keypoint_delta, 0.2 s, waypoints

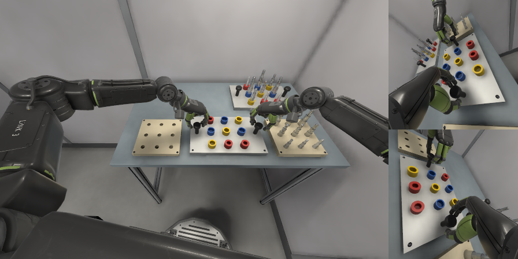R 284 470 410, 0 100 -1, -72 0 70, 38, tips 15 20 124, 24 73 125, 6 73 125, -10 41 64, -21 39 58. L 11 471 412, 0 100 0, -95 0 -31, 38, tips 15 -21 124, 24 -73 125, 7 -73 125, -10 -41 63, -22 -40 57. Base. Camera 550, 0 77 63, 100 0 0

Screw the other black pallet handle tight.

R499500499514501515485500490t500500500i500501501m500500500r500500501l500500501 L501500499510499487488500513t500500500i500501500m500500500r500500500l500500501 B500500500
